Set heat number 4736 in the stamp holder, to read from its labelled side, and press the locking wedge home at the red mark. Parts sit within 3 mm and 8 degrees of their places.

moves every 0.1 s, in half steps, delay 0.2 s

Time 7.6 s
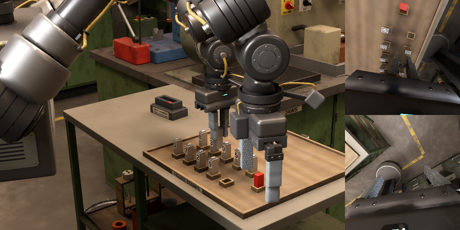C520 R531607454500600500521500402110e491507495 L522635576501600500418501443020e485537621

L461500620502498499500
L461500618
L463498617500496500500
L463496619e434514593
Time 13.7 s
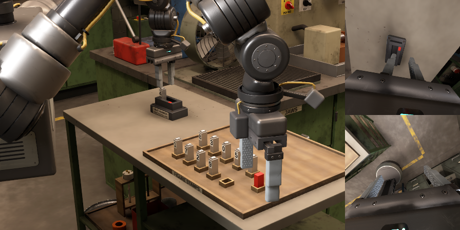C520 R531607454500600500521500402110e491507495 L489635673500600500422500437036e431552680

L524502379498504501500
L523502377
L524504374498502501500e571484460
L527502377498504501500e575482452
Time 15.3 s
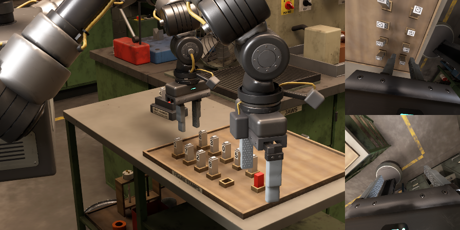C520 R531607454500600500521500402110e491507495 L505639590500600500418500443036e480547640

L499526496
L498516501
hold
L498502501
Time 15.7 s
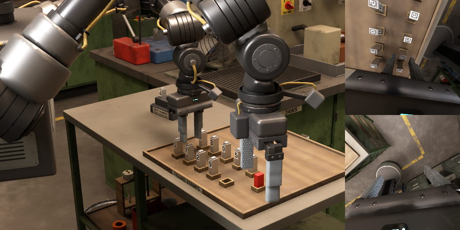C520 R531607454500600500521500402110e491507495 L506644588500600500417500444036e482551638

hold
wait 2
L497516499
L495532497
L495544497
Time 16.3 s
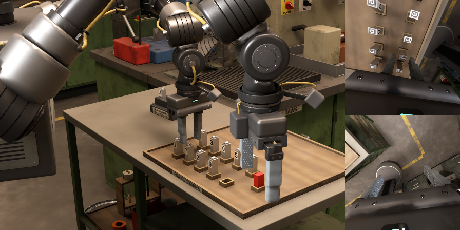C520 R531607454500600500521500402110e491507495 L505645588500600500417500444036e482552638

L497540497
L497530499
L500518500
hold
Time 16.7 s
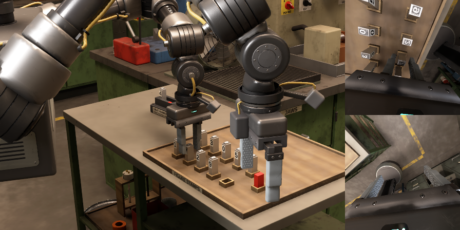C520 R531607454500600500521500402110e491507495 L505653587500600500417500444036e484557638

hold
hold
L500500500500500500465
hold
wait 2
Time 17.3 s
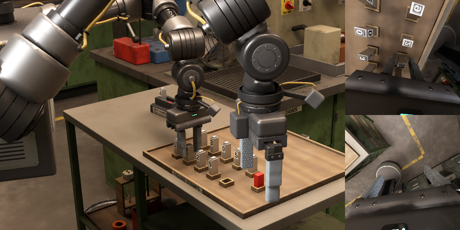C520 R531607454500600500521500402110e491507495 L505654587500600500417500444036e484558638

hold
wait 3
L497486499e497480499
L497470499e494470502
L497442503
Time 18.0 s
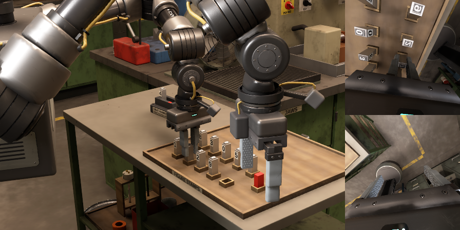C520 R531607454500600500521500402110e491507495 L505654587500600500417500444020e484557638

L495422510
L493420536
L491436562500498500500
L487460595
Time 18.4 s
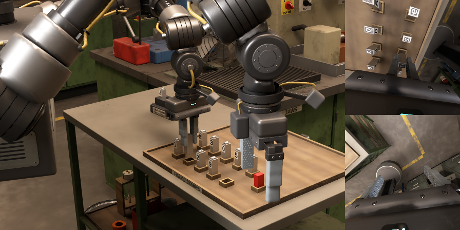C520 R531607454500600500521500402110e491507495 L504642588500600500417500444020e480548641

L482480613500496500500e431486579
L481494624
L483498621
L483496623503498501500
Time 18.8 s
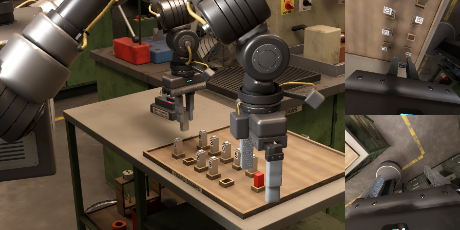C520 R531607454500600500521500402110e491507495 L501635607500600499419500442020e467545656

L481494624503496501500
L480494620e424504556
L479496616500496500500e426506549
L476498613e431506541
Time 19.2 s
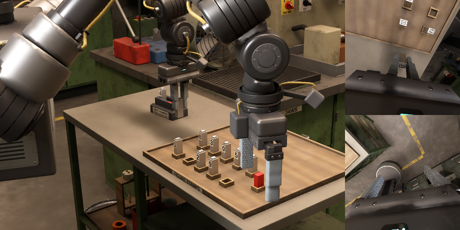C520 R531607454500600500521500402110e491507495 L498635631500600500420500441020e452547669

L476500613502496499500
L479498616
L484494619502496499500
L487492614
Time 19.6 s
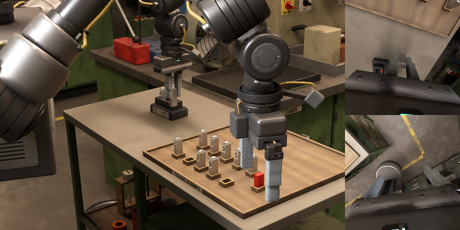C520 R531607454500600500521500402110e491507495 L494635654500600499421500439020e439549677

L489494602500496500500
L487500588e478504509
L487506576502498499500e483500506
L489512564502498499500e491508505
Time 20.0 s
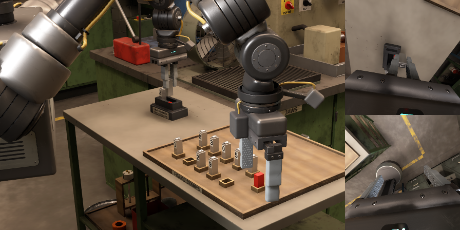C520 R531607454500600500521500402110e491507495 L491634675500600499422499437020e432551680

L490518554e495512504
L493524538
L495528523
L497522509
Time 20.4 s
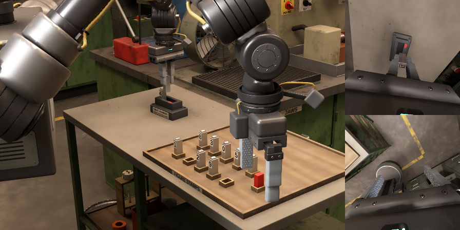C520 R531607454500600500521500402110e491507495 L488637688500600499423499436020e431553681

L497514503
hold
hold
L499500498
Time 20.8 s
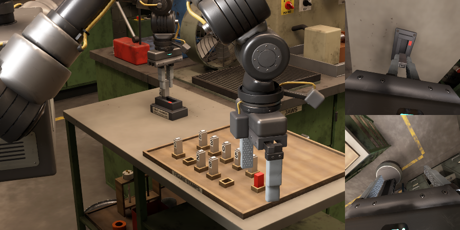C520 R531607454500600500521500402110e491507495 L488641690500600499423500437020e431555681

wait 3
L500498500
hold
L502498499
hold
hold
L499498498
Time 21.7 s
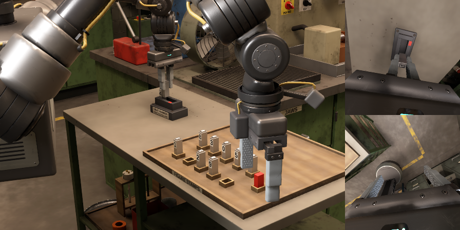C520 R531607454500600500521500402110e491507495 L488641690500600499423500436020e431555681

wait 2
L499502503
L497508505
L499514504
L501518502
L500520500
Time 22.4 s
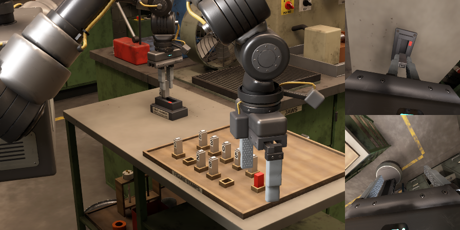C520 R531607454500600500521500402110e491507495 L488642690500600499423500436020e431555681

L498522501502500499500
L498520501
L497518503
L497512503
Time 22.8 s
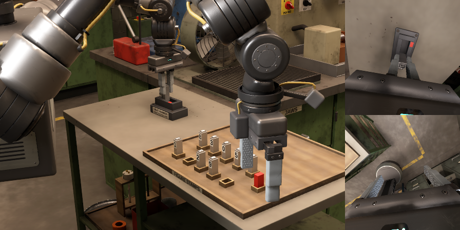C520 R531607454500600500521500402110e491507495 L488646691500600500423500437020e431558682

L496508501
hold
hold
hold
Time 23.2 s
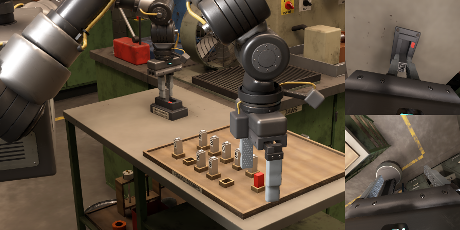C520 R531607454500600500521500402110e491507495 L488649691500600500423500436020e431559682

hold
L500500500500500500516
hold
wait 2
L500500500
